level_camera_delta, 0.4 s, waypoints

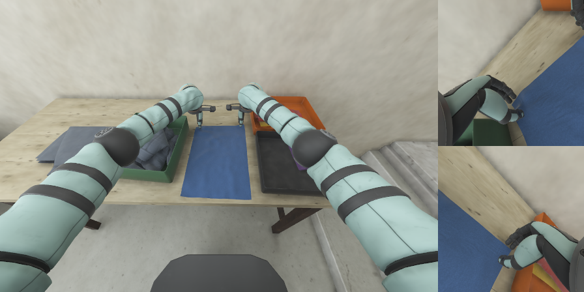R 107 478 546, -2 99 -16, 8 16 98, 24, tips 13 21 105, 18 58 106, 3 58 105. L -91 476 535, 2 99 -16, 7 -16 -98, 25, tips 13 -21 105, 18 -58 105, 3 -58 105. Base. Head 0 40. Camera 1322, 0 77 64, 100 0 0

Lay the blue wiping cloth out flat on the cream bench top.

R500467498514491499501t500500500i500500500m500499500 L500468497515509500500t500500500i500500500m500500500 B500500500
